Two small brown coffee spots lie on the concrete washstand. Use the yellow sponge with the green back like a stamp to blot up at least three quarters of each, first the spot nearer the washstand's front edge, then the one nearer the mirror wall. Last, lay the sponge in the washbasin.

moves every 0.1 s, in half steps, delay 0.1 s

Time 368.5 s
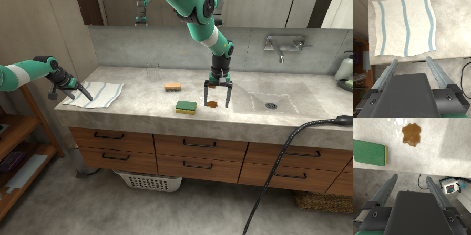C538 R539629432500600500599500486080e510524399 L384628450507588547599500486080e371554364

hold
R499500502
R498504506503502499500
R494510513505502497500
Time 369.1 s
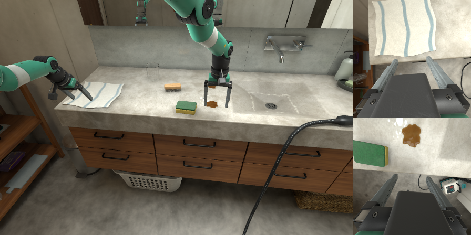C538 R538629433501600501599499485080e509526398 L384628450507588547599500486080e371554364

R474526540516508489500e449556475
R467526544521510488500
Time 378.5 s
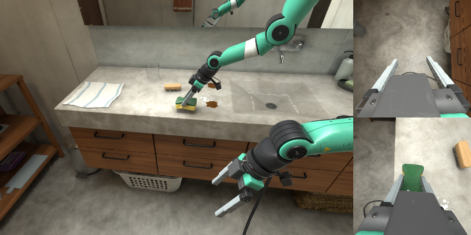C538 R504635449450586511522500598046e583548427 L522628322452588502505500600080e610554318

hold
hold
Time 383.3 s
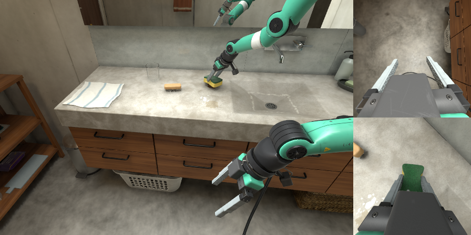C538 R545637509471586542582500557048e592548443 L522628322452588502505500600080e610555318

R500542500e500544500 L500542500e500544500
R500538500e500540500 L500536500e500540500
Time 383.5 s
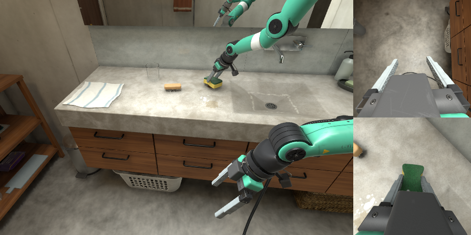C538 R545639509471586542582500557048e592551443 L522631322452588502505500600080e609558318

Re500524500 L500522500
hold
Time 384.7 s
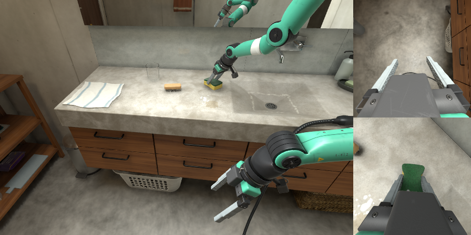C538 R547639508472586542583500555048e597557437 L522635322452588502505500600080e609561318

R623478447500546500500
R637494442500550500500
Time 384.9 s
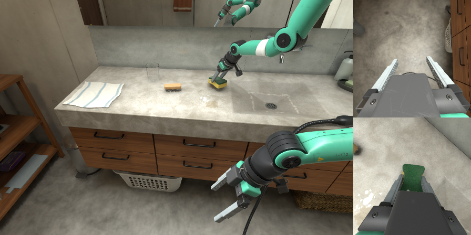C538 R556635505476587544588500547048e604560429 L522635322452588502505500600080e609561318

R642498440501552498500
R647498442501554498500
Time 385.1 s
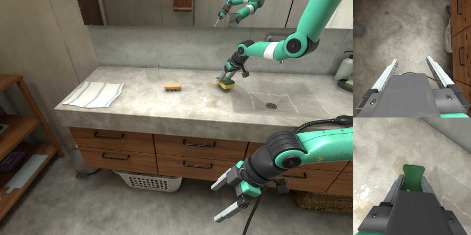C538 R566635500483587547594501534048e609561421 L522635322452588502505500600080e609561318

R648498445501554498500
R649506447500554500500
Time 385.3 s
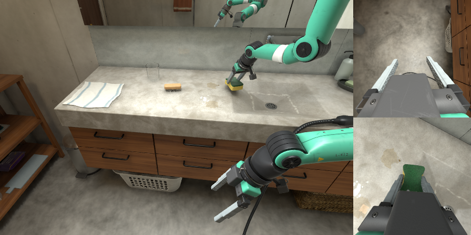C538 R578635496490587549598500520048e613561414 L522635322452588502505500600080e609561318

R651518450500552500500
R644530449501552498500
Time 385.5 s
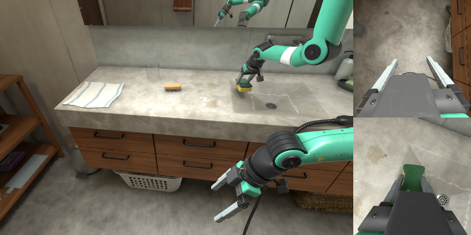C538 R590635491497587550600501505048e616560407 L522635322452588502505500600080e609561318

R639542447501552498500
R628556447501550498500
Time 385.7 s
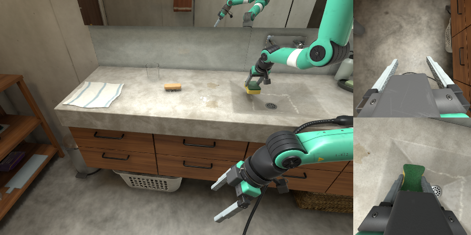C538 R602638487504587550600500491048e615559403 L522635322452588502505500600080e609561318

R621570448501546498500
R601578459501538498500
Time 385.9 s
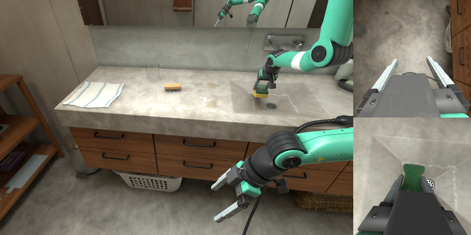C538 R612642483511587549598501478048e613559400 L522635322452588502505500600080e609561318

R580578467501528498500
R552568481500518500500
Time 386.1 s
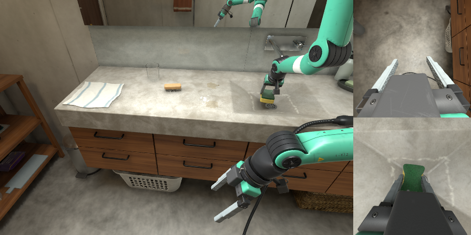C538 R620649480516586548595500468048e611559402 L522635322452588502505500600080e609561318

R528554490
R513534495498504499500
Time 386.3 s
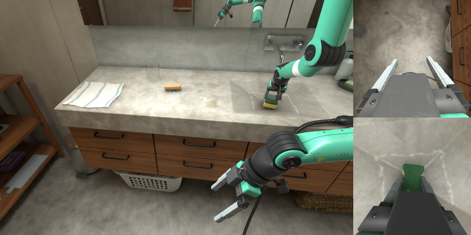C538 R624654478518586547593501463048e610560405 L522635322452588502505500600080e609561318

hold
R501506498
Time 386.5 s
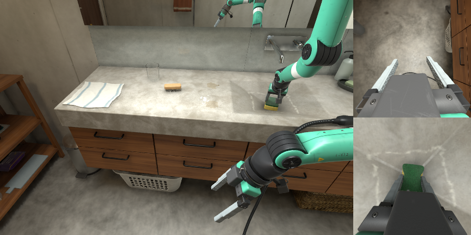C538 R625657478518586547593500462048e610560406 L522635322452588502505500600080e610561318

hold
hold
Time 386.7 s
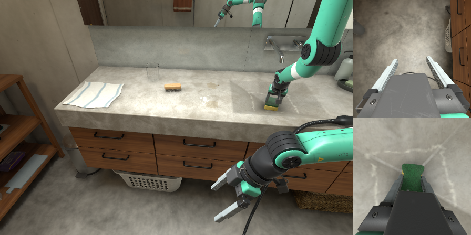C538 R625657478519587546593500462048e610560406 L522635322452588502505500600080e609561318

hold
R501500498500500500532
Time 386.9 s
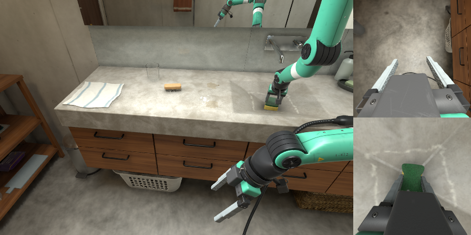C538 R625657478519587546593500462048e610560406 L522635322452588502505500600080e609561318

hold
hold
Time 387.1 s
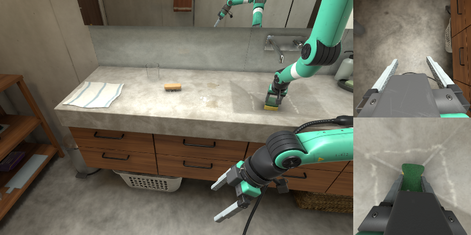C538 R625657478519587546593500462049e610560406 L522635322452588502505500600080e609561318

hold
hold
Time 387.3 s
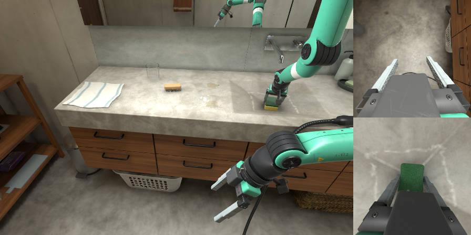C538 R625657478519587546593500462078e610560406 L522635322452588502505500600080e610561318

hold
R499490497
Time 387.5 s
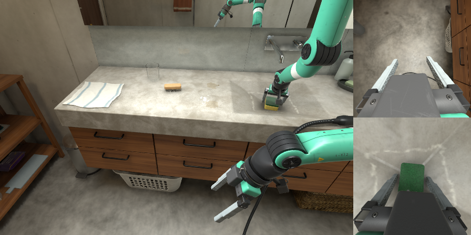C538 R625657478519587546593500462080e610560406 L522635322452588502505500600080e610561318

R497472492
R494444484
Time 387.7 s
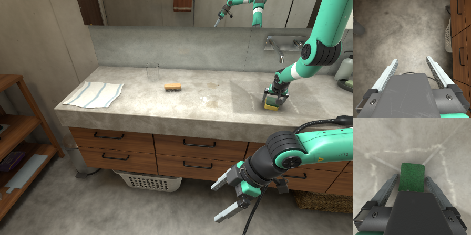C538 R625656478519587546593500462080e610560405 L522635322452588502505500600080e610561318

R493416477
R489400469
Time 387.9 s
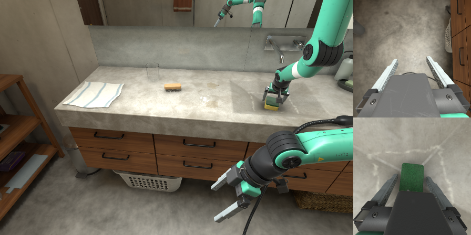C538 R624652477519587546593500462080e610559399 L522635322452588502505500600080e610561318

R487394464
R488412468
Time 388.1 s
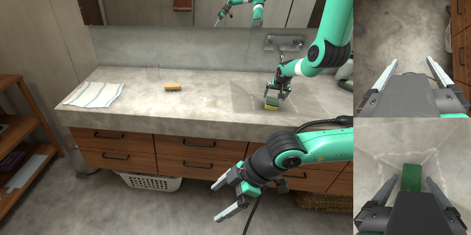C538 R623644474519587546593500462080e611557392 L522635322452588502505500600080e609561318

R492444479
hold
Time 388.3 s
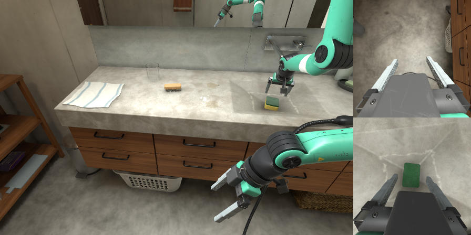C538 R622636471519587546593500462080e612555388 L522635322452588502505500600080e609561318

hold
hold
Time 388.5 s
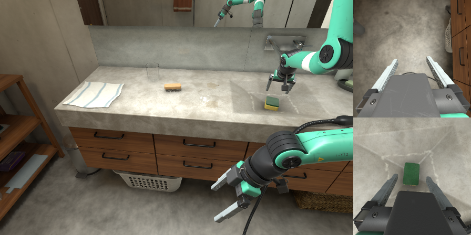C538 R622634471519587546593500462080e612555387 L522635322452588502505500600080e609561318

hold
hold
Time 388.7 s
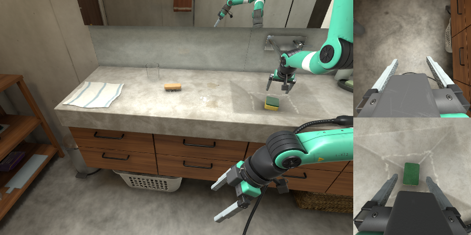C538 R622634471519587546593500462080e612555387 L522635322452588502505500600080e610561318

hold
hold
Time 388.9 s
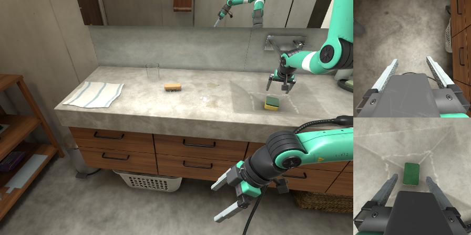C538 R622634471519587546593500462080e612555387 L522635322452588502505500600080e610561318

hold
hold
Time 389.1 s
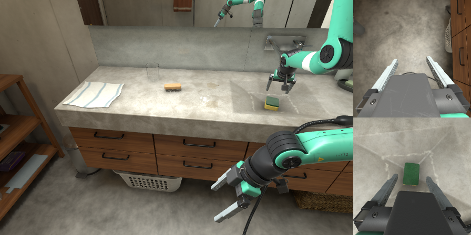C538 R622634471519587546593500462080e612555387 L522635322452588502505500600080e610561318

hold
hold
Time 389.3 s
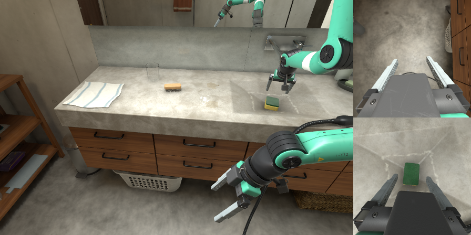C538 R622634471519587546593500462080e612555387 L522635322452588502505500600080e609561318

hold
hold
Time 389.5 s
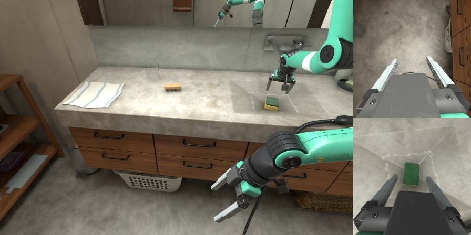C538 R622634471519587546593500462080e612555387 L522635322452588502505500600080e609561318

hold
hold
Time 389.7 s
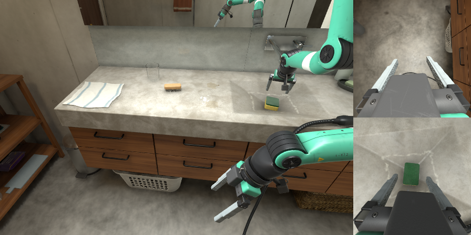C538 R622634471519587546593500462080e612555387 L522635322452588502505500600080e609561318

hold
hold
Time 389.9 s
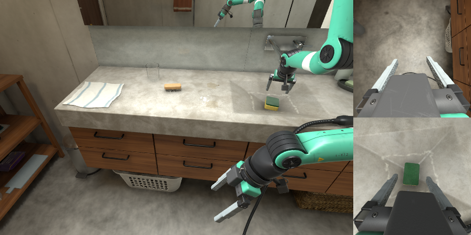C538 R622634471519587546593500462080e612555387 L522635322452588502505500600080e610561318

done
